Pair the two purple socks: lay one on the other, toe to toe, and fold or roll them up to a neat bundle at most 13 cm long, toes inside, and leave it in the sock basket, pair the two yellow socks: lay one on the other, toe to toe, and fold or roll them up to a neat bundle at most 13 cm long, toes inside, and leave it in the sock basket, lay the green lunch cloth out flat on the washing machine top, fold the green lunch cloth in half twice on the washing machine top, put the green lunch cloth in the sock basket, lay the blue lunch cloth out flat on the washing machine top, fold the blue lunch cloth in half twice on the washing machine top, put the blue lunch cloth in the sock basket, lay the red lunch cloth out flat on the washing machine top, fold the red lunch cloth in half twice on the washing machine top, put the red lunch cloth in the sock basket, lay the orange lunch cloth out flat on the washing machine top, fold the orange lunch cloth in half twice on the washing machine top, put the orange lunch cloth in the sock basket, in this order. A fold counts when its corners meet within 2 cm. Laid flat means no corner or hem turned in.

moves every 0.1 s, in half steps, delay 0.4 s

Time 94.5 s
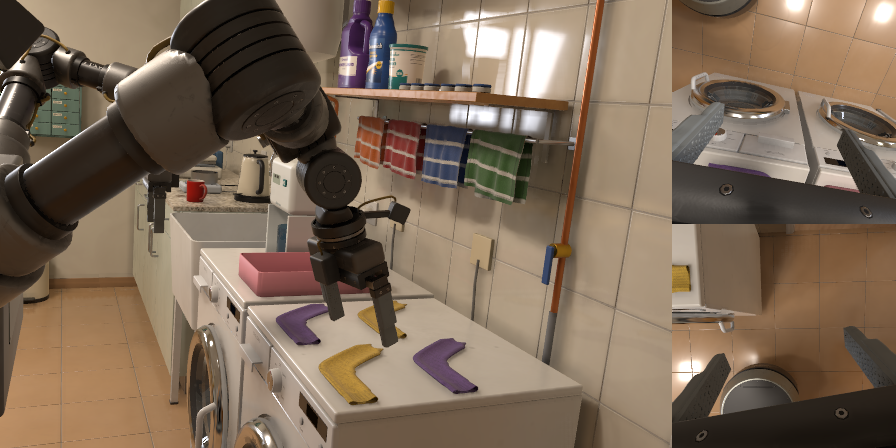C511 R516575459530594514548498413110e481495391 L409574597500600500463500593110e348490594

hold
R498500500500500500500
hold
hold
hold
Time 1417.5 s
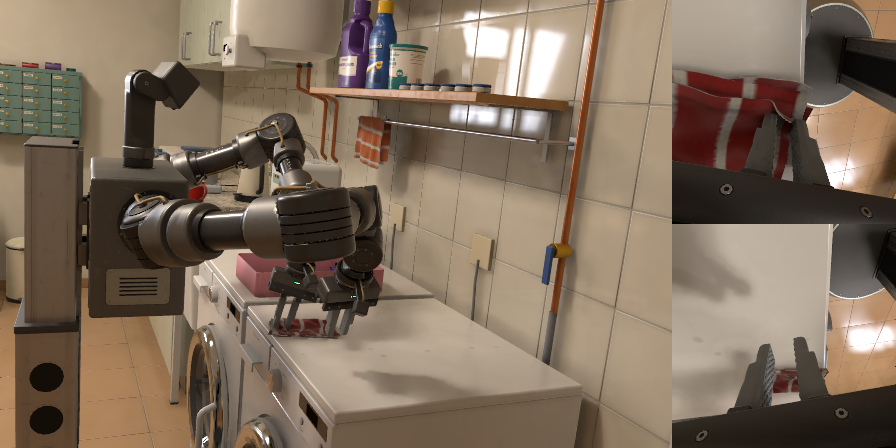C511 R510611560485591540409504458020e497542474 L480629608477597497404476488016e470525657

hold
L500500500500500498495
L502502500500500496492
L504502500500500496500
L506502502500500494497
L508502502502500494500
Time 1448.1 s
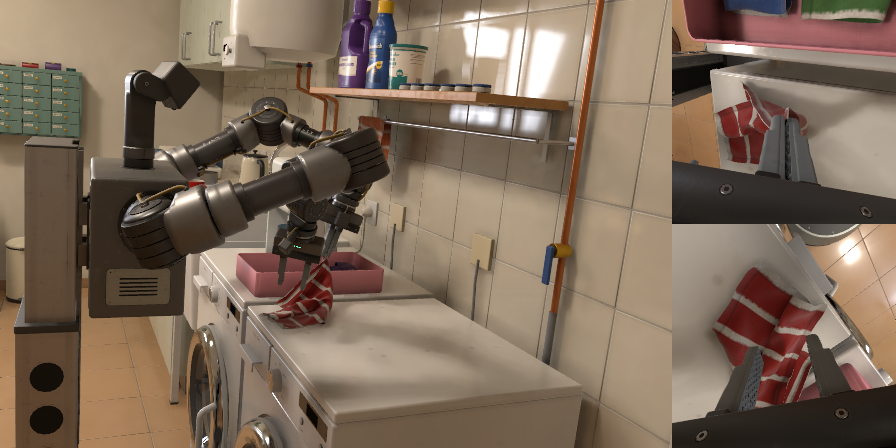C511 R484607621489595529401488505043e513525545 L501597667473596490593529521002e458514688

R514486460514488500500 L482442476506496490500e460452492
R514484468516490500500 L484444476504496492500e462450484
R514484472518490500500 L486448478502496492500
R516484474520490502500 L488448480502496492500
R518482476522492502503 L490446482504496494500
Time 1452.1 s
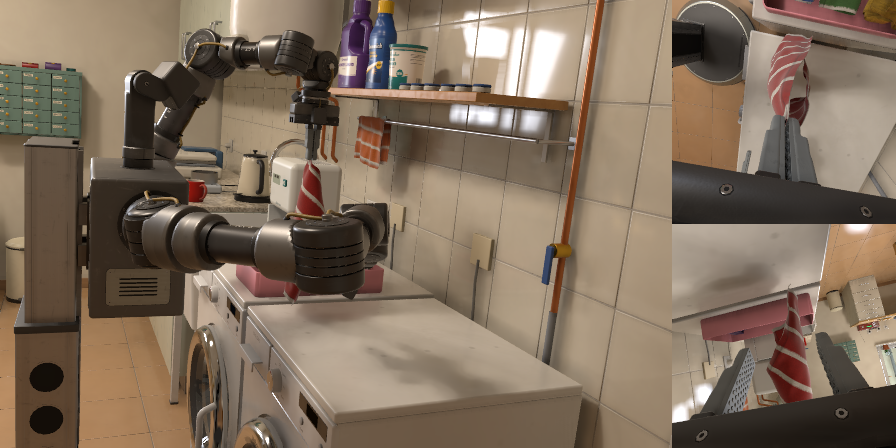C511 R505589595470550581406499466060e502553477 L488535645500600500594500534002e423478660

hold
hold
hold
hold
hold
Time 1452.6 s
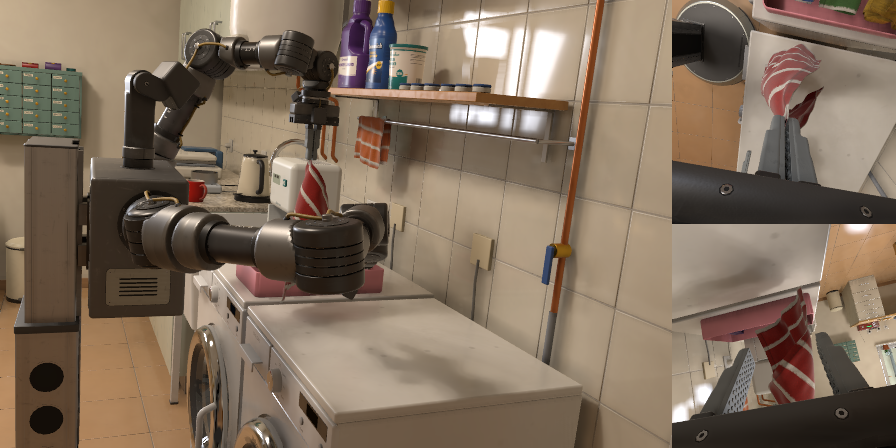C511 R505589595470550581406499466060e502553477 L488535645500600500594500534002e423478660

hold
hold
hold
hold
hold
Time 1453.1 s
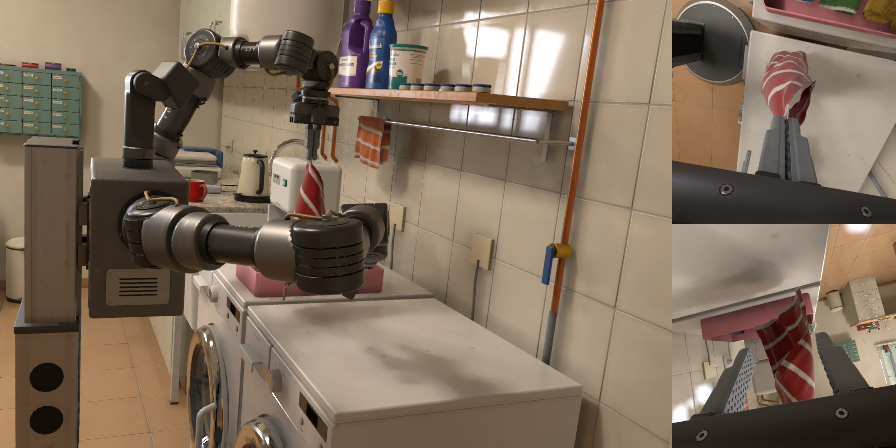C511 R505589595470550581406499466060e502553477 L488535645500600500594500534002e423478660

hold
hold
hold
hold
hold
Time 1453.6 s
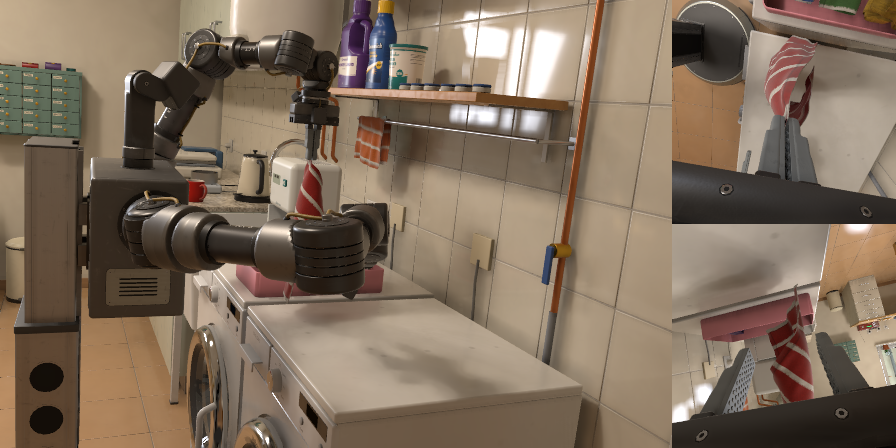C511 R505589595470550581406499466060e502553477 L488535645500600500594500534002e423478660

hold
hold
hold
hold
hold
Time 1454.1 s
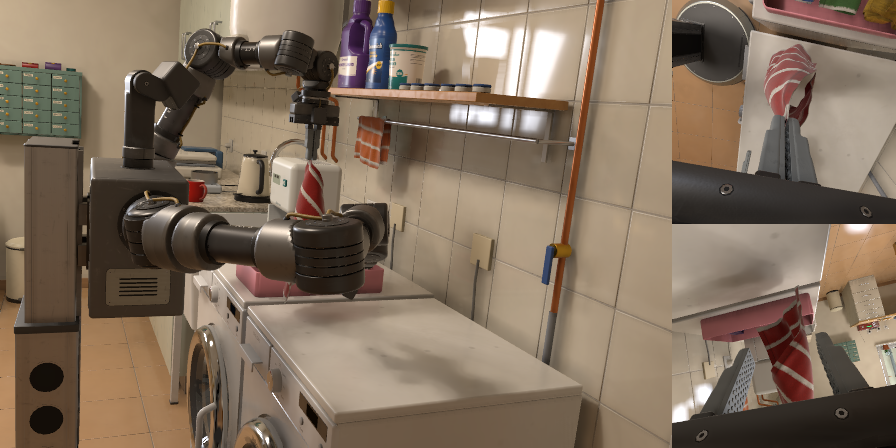C511 R505589595470550581406499466060e502553477 L488535645500600500594500534002e423478660

hold
hold
hold
hold
hold
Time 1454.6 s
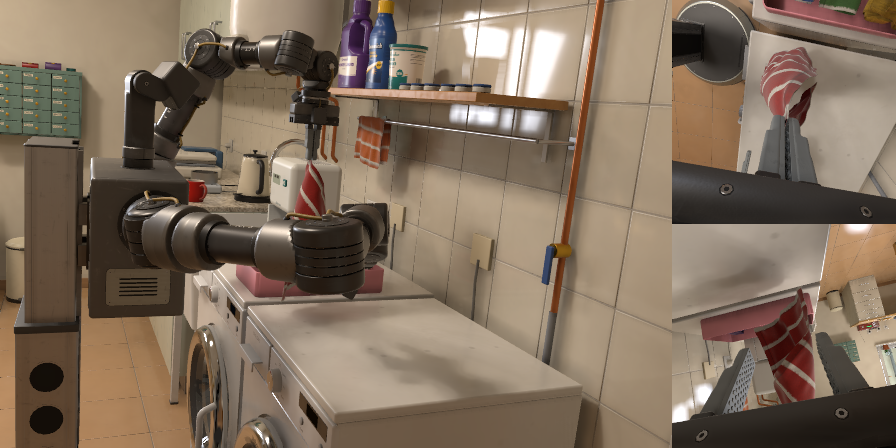C511 R505589595470550581406499466060e502553477 L488535645500600500594500534002e423478660

hold
hold
hold
hold
hold
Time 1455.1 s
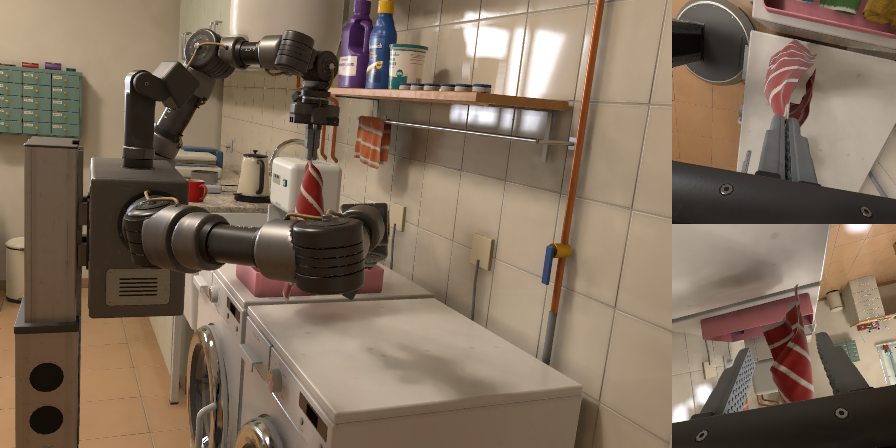C511 R505589595470550581406499466060e502553477 L488535645500600500594500534002e423478660

hold
hold
hold
hold
hold
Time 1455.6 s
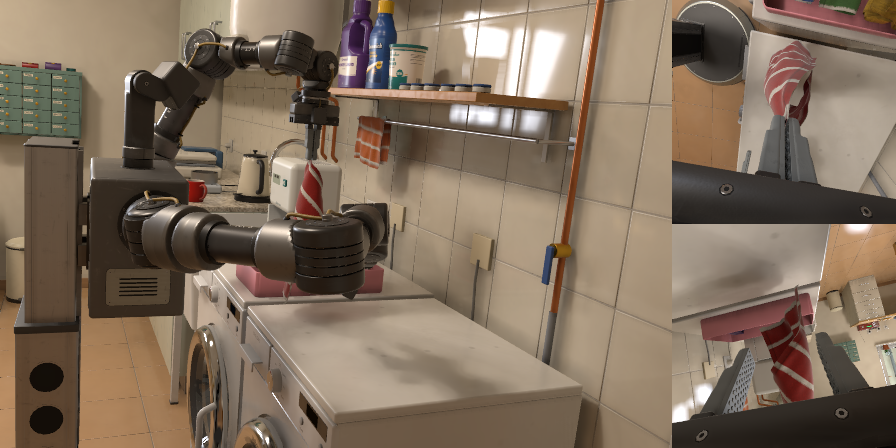C511 R505589595470550581406499466060e502553477 L488535645500600500594500534002e423478660

hold
hold
hold
hold
hold
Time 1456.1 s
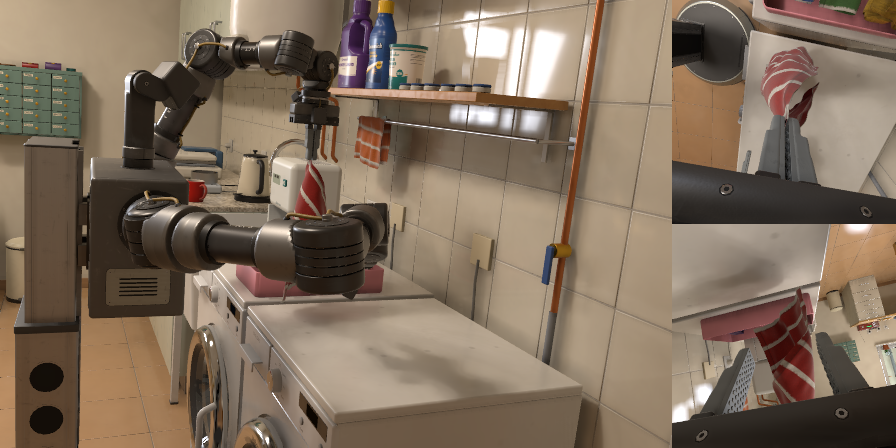C511 R505589595470550581406499466060e502553477 L488535645500600500594500534002e423478660

hold
hold
hold
hold
hold
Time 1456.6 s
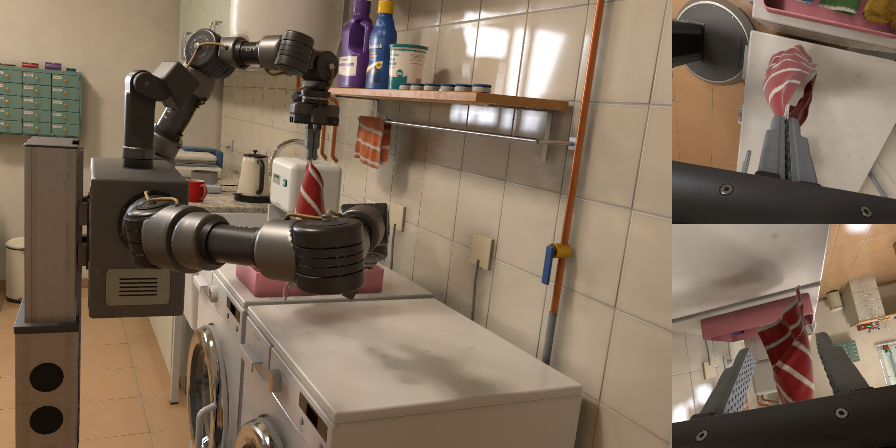C511 R505589595470550581406499466060e502553477 L488535645500600500594500534002e423478660

hold
hold
hold
hold
hold
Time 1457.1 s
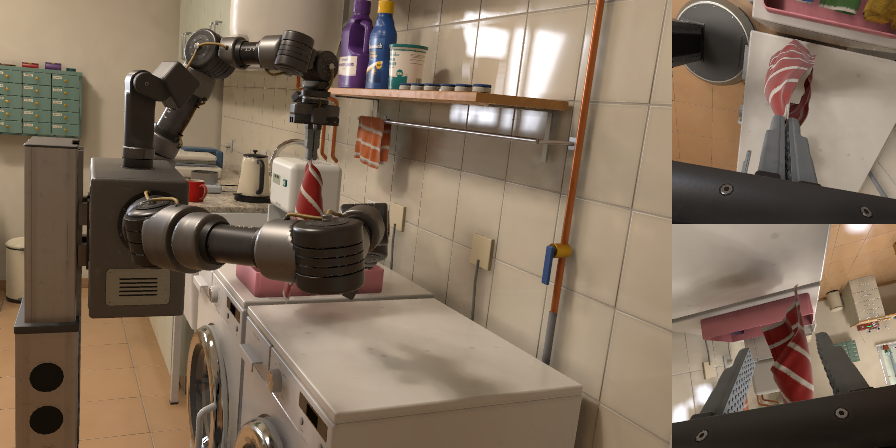C511 R505589595470550581406499466060e502553477 L488535645500600500594500534002e423478660

hold
hold
hold
hold
hold
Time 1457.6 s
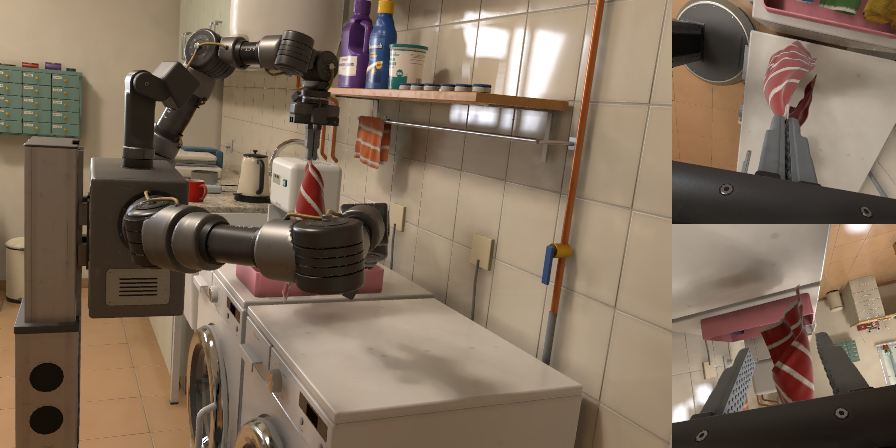C511 R505589595470550581406499466060e502553477 L488535645500600500594500534002e423478660

hold
hold
hold
hold
hold
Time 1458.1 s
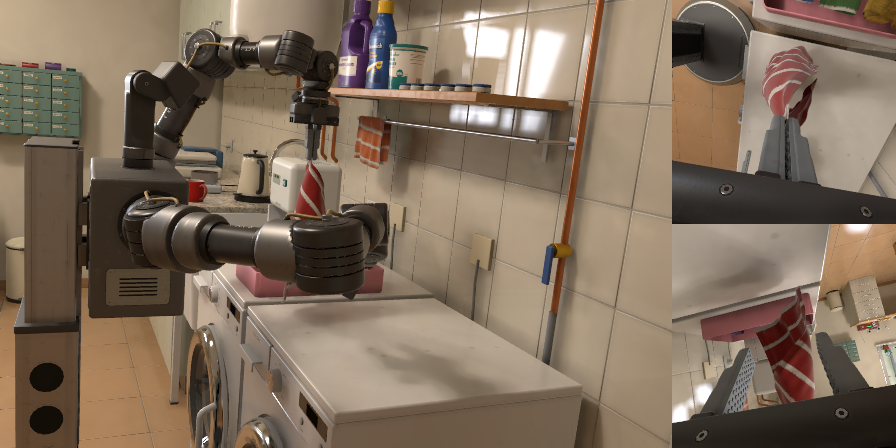C511 R505589595470550581406499466060e502553477 L488535645500600500594500534002e423478660

L500500500500504500500
R500498502502500500500 L500500502500508500500
L500500502500512500500
R498498502 L500500502500516500500
R498498502 L500500502500522500500
R498496504 L502500502500526500500
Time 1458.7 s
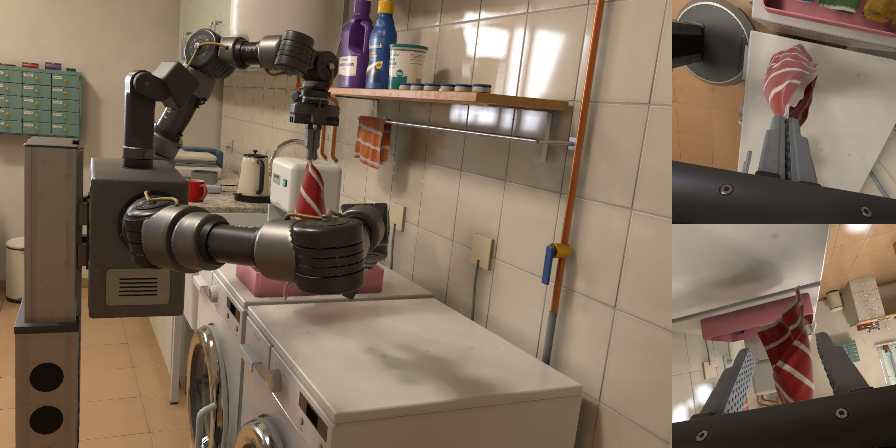C511 R505589595470550581406499466060e502553477 L489535645500600500595500532002e423478660

R498496504 L502500502500528498500
R498496506502500500500 L502500504500530498500
R498498506 L502500504500532500500
R498496506 L502502506500534500500
R498496504 L502502504500536500500
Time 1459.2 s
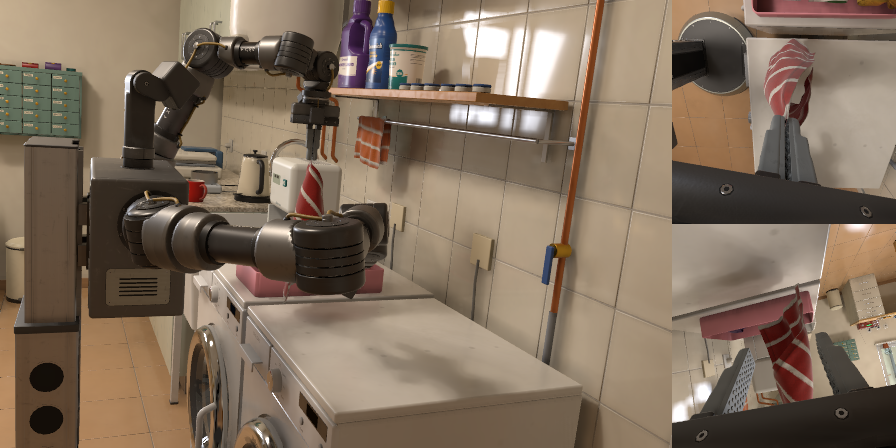C511 R504588596470550582406500466060e502553478 L489535646500600500599500513002e422477660

R498496506502500500500 L502500504500538500500
R498496508 L502500504500540500500e506502502
R498494506502500502500 L502500504500540500500
R498494506502500502500 L504502504500540500500
R498496508 L502502504500540500500e504502502
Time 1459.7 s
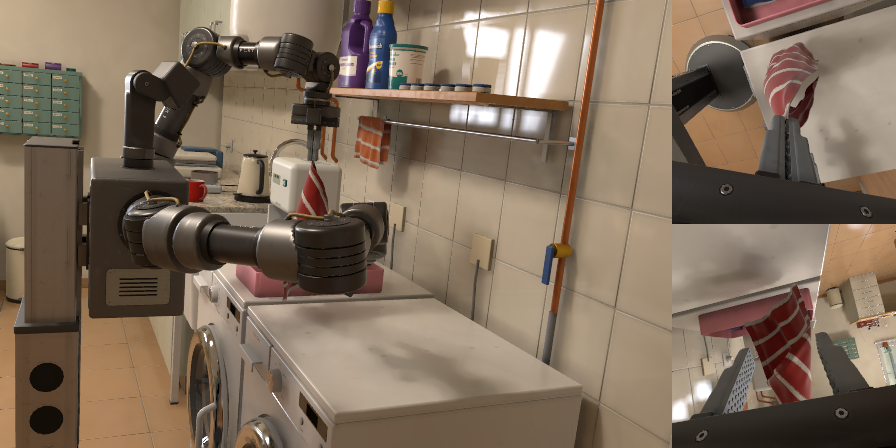C511 R504587597470549582406500466060e503553478 L490536647500600500598500482002e421477660

R496494508502500500500 L502500504500542500500
R498494508502500500500 L502500504500540500500
R498494508504500500500 L502502504500540500500
R498494508 L502502504500538500500e504502504
R496494508502500502500 L502500504500538500500
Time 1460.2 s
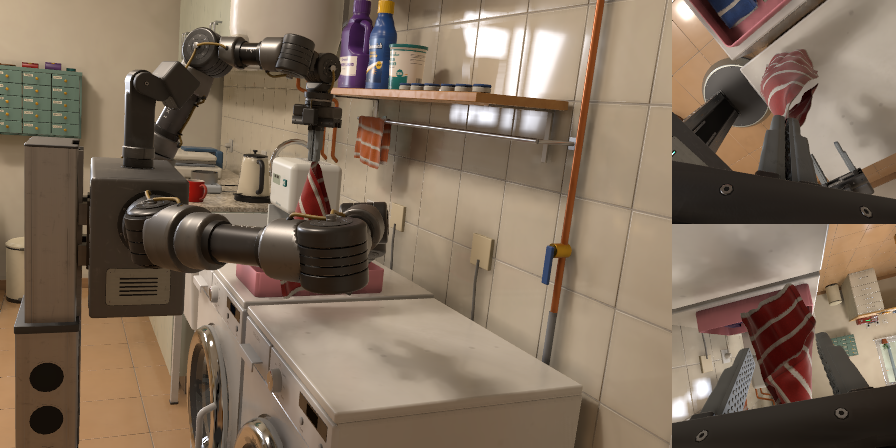C511 R503586599470547583406500466060e504553479 L490536648500600500586500449002e422477660

R496494510 L502500504500536500500e508504502
R498496510502500502500 L502500502500530500500
L502500502500518500500
R500498502 L500500500500508500500
hold
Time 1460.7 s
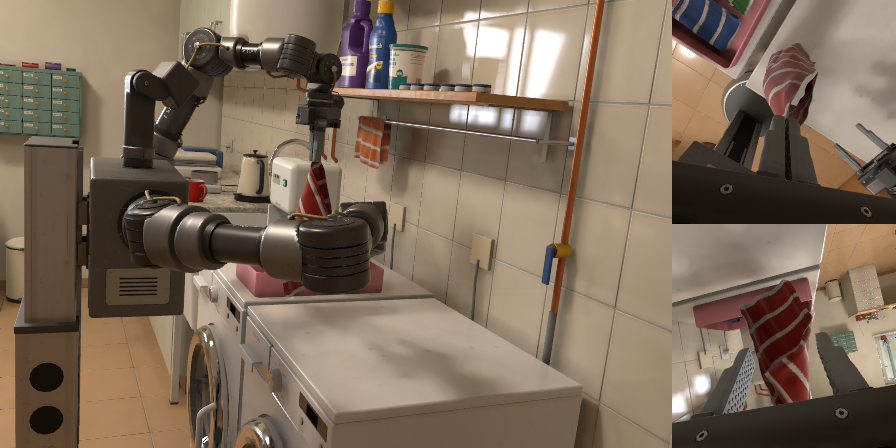C511 R503585601469545584406500466060e504553480 L491536649500600500566500425002e422477660

hold
hold
R498498504 L500500502500512500500
R498496506502500500500 L502500502500526500500
R496494508 L502500502500534500500e502502502
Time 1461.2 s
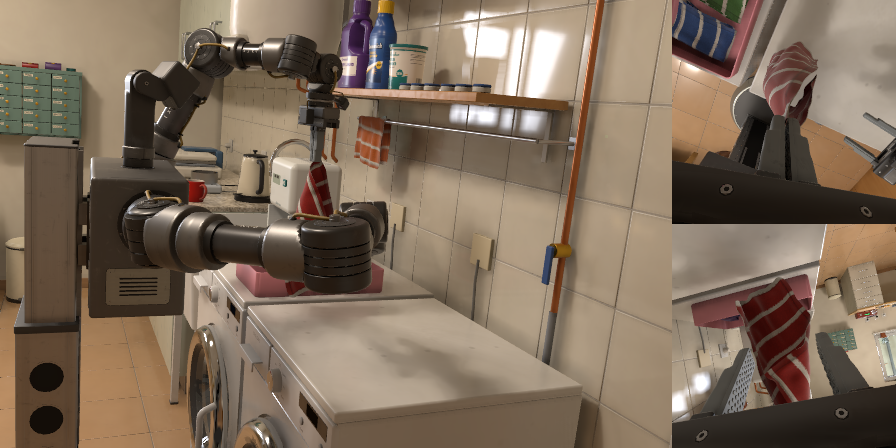C511 R503584602469544584406500466060e505554481 L491536649500600500558500418002e423477660

R496494508502500500500 L500500502500534500500
R498494508502500500500 L502500502500534500500
R498494508502500502500 L502500504500536500500e502502500
R498494508502500502500 L502500502500538500500
R496494510504500500500 L502500502500538500500
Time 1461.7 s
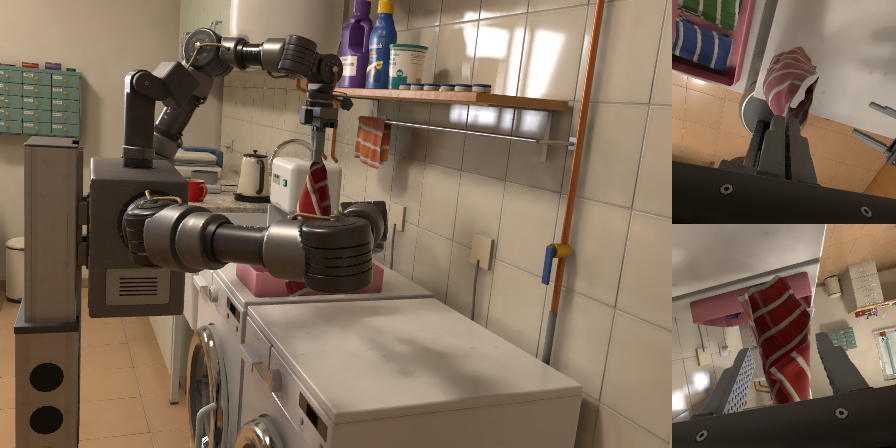C511 R502583603469543585406500466060e505553482 L491536649500600500540500408002e423477660

R498494510 L500500502500538500500e502502502
R496492508502500500500 L500500502500538500500
R498492508502500502500 L502500502500538500500
R498494508 L502500502500536500500
R498496506e502494504 L502500502500536500500e502504502
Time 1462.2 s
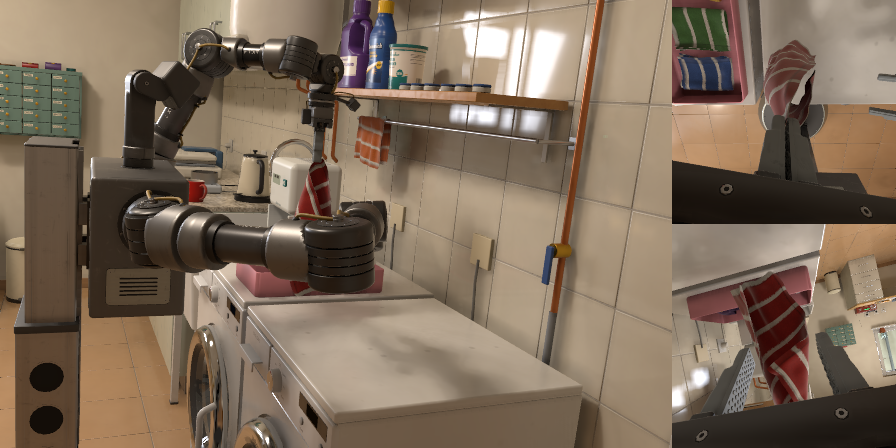C511 R502582605469541586406500466060e506554483 L492536650500600500508500400002e423478660

R498496506502500500500e500490504 L500500502500536500500
R498496506e502496504 L502502502500534500500e504502504
R498496506 L502500502500532500500
R498496506502500500500 L502500502500530500500
R498498506 L500500502500530500500
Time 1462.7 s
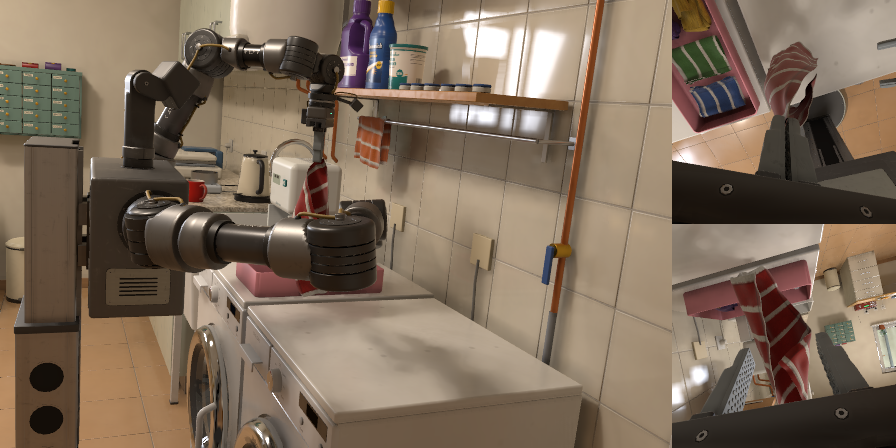C511 R501580607469540586406500466060e507553484 L492536650500600500479500402002e423478660

R498496504 L500500500500528500500e502504504
R498496504 L500500500500524500500
R498498504502500502500 L500500502500522500500
R498498504 L500500502500520500500
L500500500500516500500
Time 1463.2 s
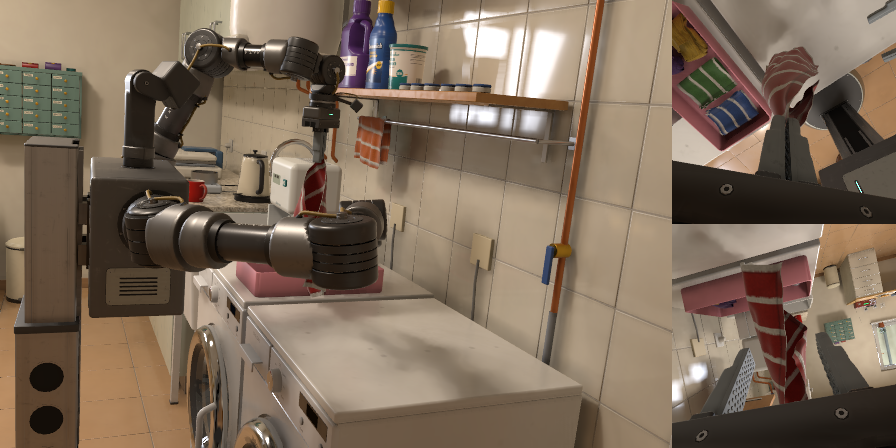C511 R501579608469539587406500466060e507553485 L493537651500600500451500413002e423477660

R498496502 L500500500500512500500
L500500502500508500500e506504502
L500500502498506500500e508506504
hold
L500498500500502500500
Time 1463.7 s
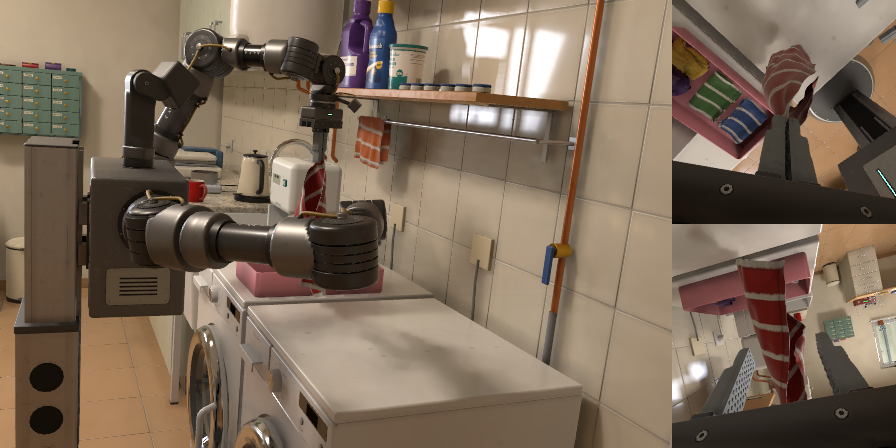C511 R501579609468538587406500466060e508553485 L493537651500600500438500422002e423477660

hold
hold
hold
hold
hold
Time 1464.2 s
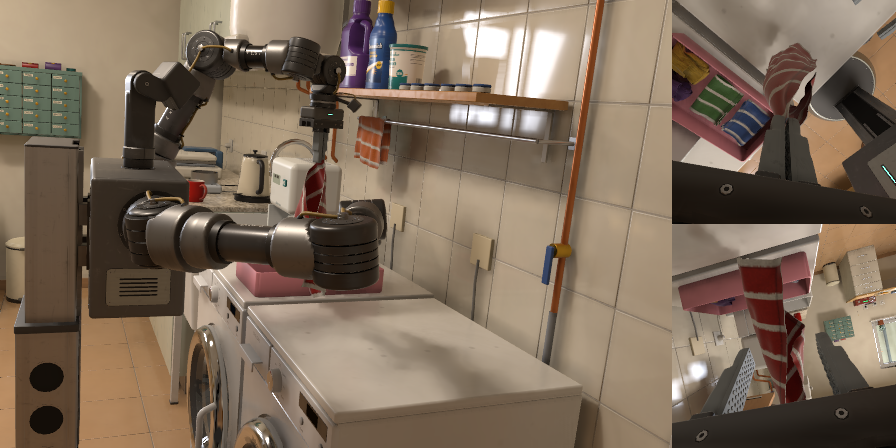C511 R501579609468538587406500466060e508553486 L493537651500600500436500423002e424478660

hold
hold
hold
hold
hold
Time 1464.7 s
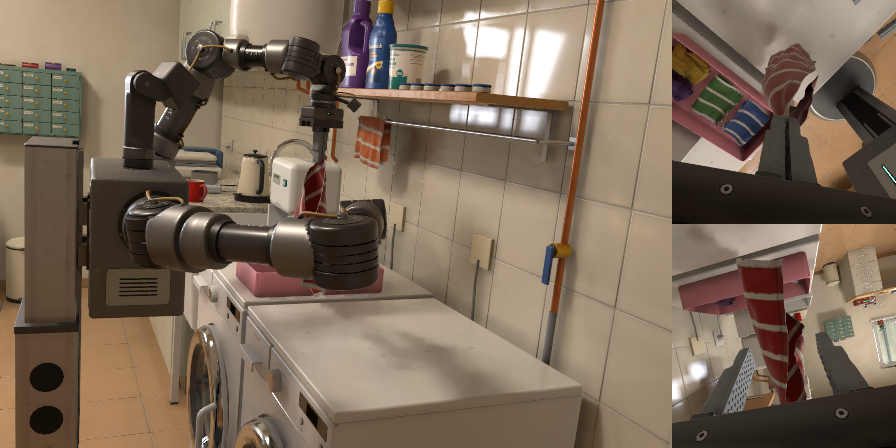C511 R501579609468538587406500466060e508553486 L493537651500600500436500423002e424478660

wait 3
R498496506500500500496
R496492510498500498492
R494486518496500498500
R490482526494500498496
R486478534492500498500
R484474538490500496496
R484474540490500496500
R484472542492500496496e512456550
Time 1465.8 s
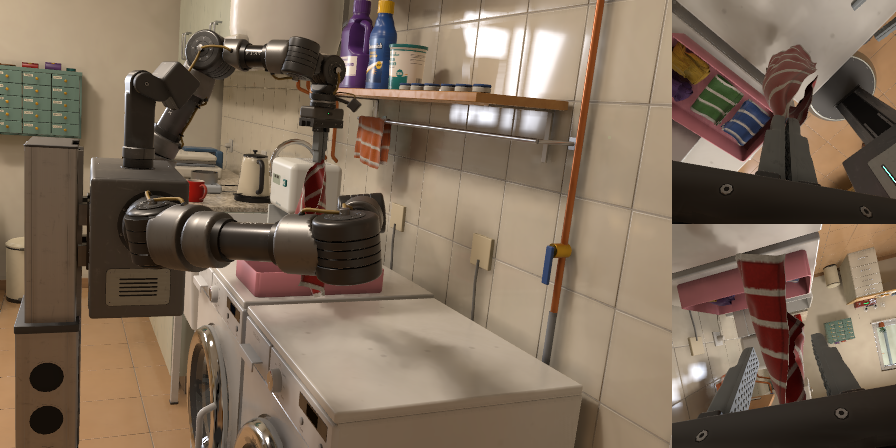C511 R500577612469539586406500466048e509552487 L493537651500600500436500423002e424478660

R484476542492500496500
R484478542494500498496
R484484538494500498500
R488490534
R488496530
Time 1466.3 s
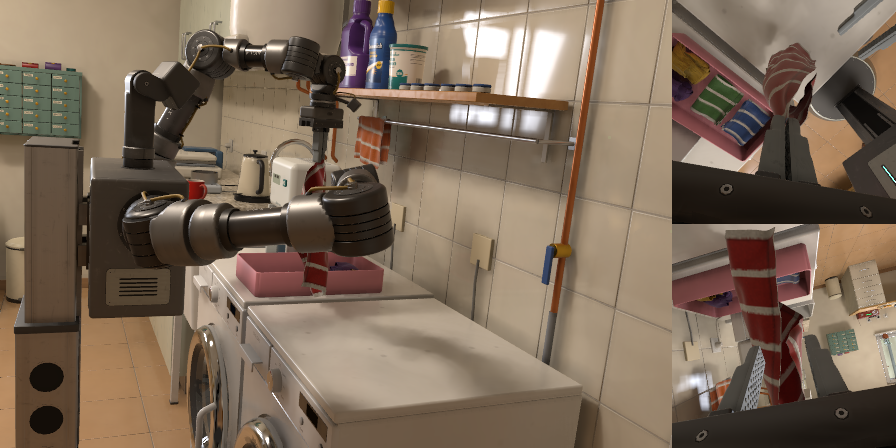C511 R496570623470548583406500466040e513541501 L493537651500600500436500423002e424478660

R488502528
R490508528
R490510528500500500496 L500500500
R490512526
R490512526500500500496
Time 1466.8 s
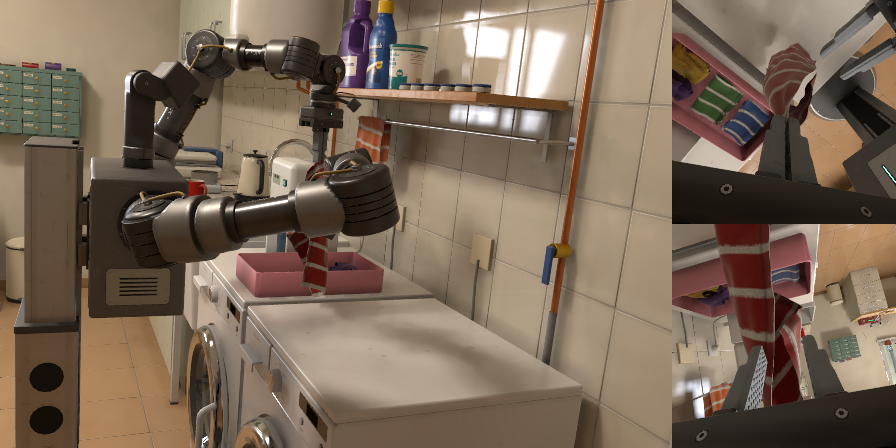C511 R492568631470550581406500466036e515537510 L493537651500600500436500423002e424478660

R492512522e504498522
R492512518
R494508512
R496506508
hold
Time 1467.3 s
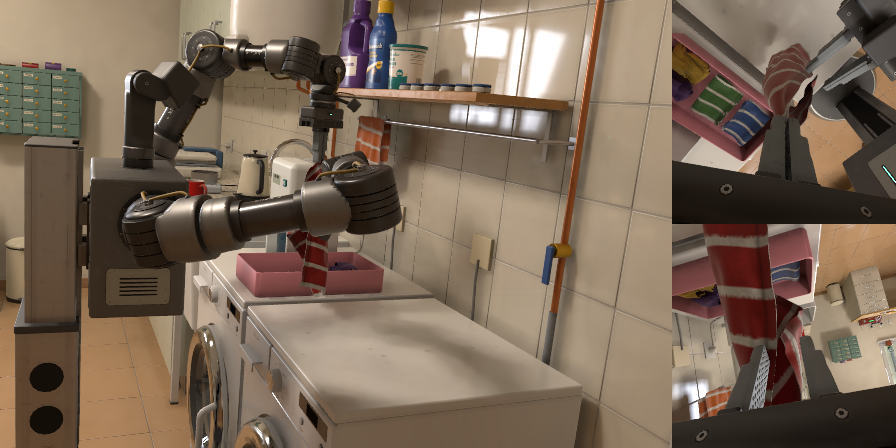C511 R490571638470550581406500465031e517538518 L493537651500600500436500423002e424478660

hold
hold
hold
hold
hold
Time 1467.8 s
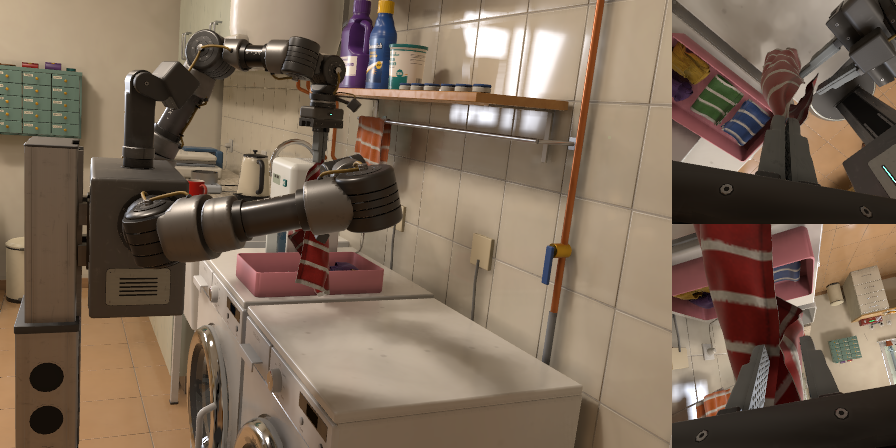C511 R489572640470550581406500466031e517538520 L493537651500600500436500423002e424478660

hold
hold
hold
hold
R500500500500500500491
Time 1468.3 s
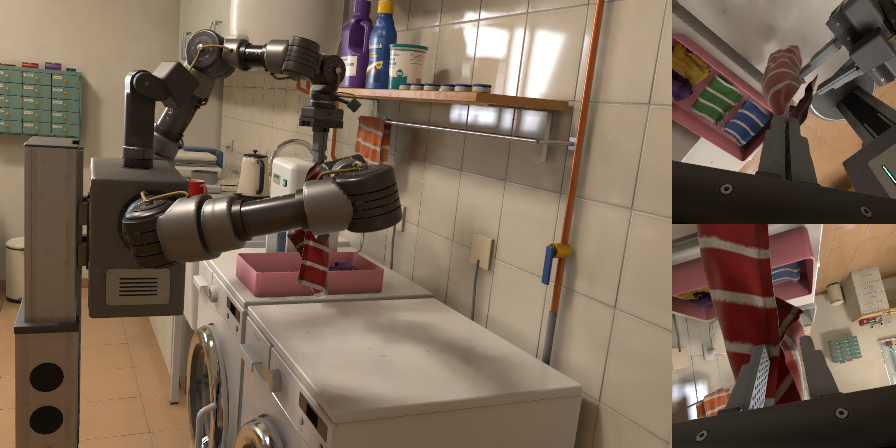C511 R489572640470550581406500466031e517538520 L493537651500600500436500423002e424478660

hold
hold
hold
hold
hold
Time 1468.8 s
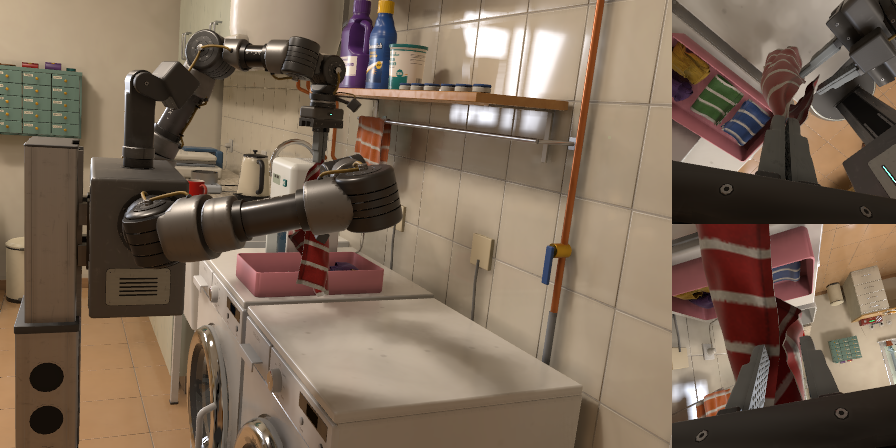C511 R489572640470550581406500466022e517538520 L493537651500600500436500423002e424478660

R498500502500500500490
R498500500500500500490
R500500500500500500503
R500500500
R500500500500500500496
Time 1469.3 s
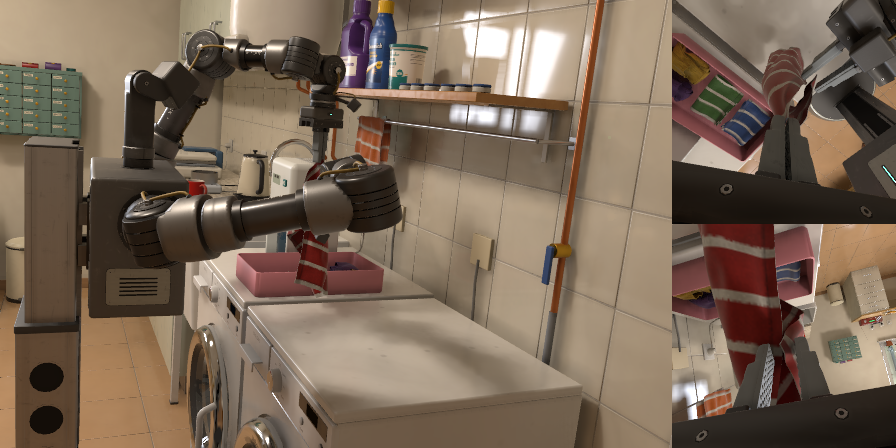C511 R489572640470550581406500466012e517538520 L493537651500600500436500423002e424478660

hold
hold
hold
hold
hold
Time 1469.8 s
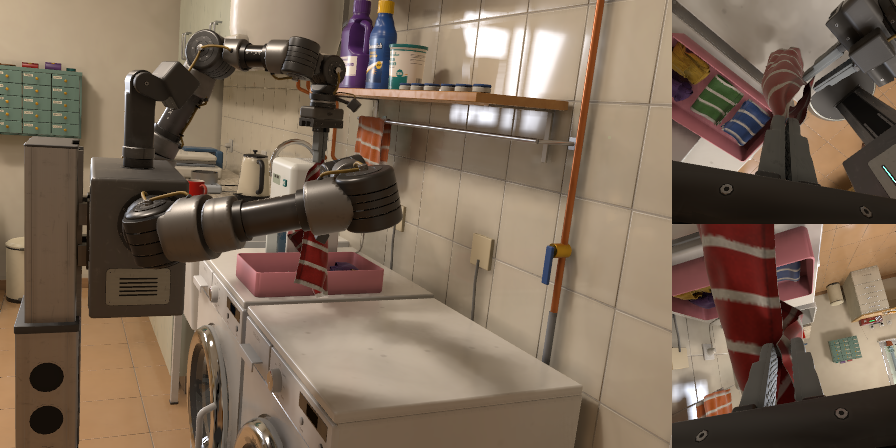C511 R489572640470550581406500466014e517538520 L493537651500600500436500423002e424478660

R500500500500500500495
hold
hold
hold
hold
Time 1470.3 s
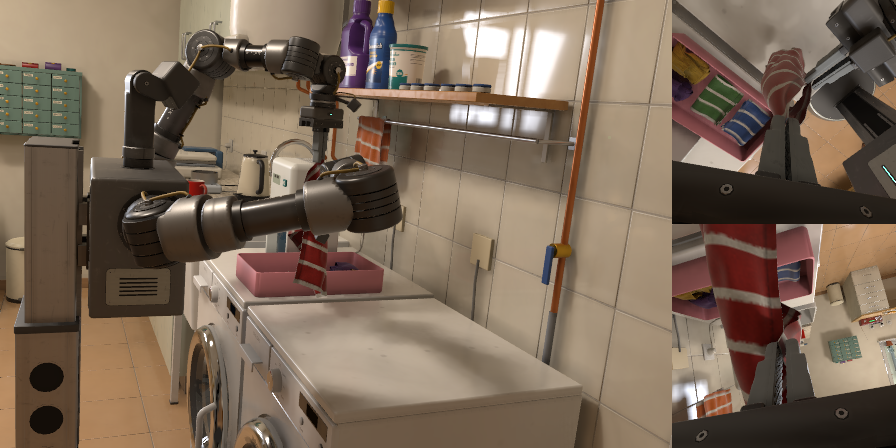C511 R489572640470550581406500466002e517538520 L493537651500600500436500423002e424478660

hold
hold
hold
L500500500500496500500
R500498498 L500500500500492500500
